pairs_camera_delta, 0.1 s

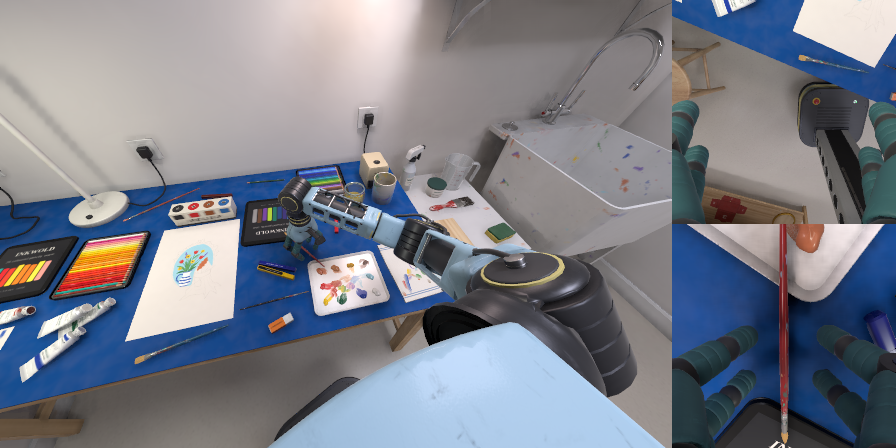R -97 75 710, 0 66 75, -69 54 -48, 39, tips 19 -25 131, 19 30 131, -19 30 131, -19 -29 131. L -503 79 208, 0 66 75, 83 -42 37, 112, tips 19 66 131, 19 -66 131, -19 -66 131, -19 66 131. Base. Head -34 49. Camera 613, 0 -66 -75

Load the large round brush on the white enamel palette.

R: position x=+0 y=+5 z=+7 rotation rx=+0.1 ry=-0.1 rz=+0.1 grip=-17 thumb thumb_x=+0 thumb_y=+5 thumb_z=+0 index index_x=+0 index_y=-13 index_z=+0 middle middle_x=+0 middle_y=-12 middle_z=+0 ring ring_x=+0 ring_y=+12 ring_z=+0 | L: position x=+0 y=+0 z=+0 rotation rx=+0.0 ry=+0.0 rz=+0.0
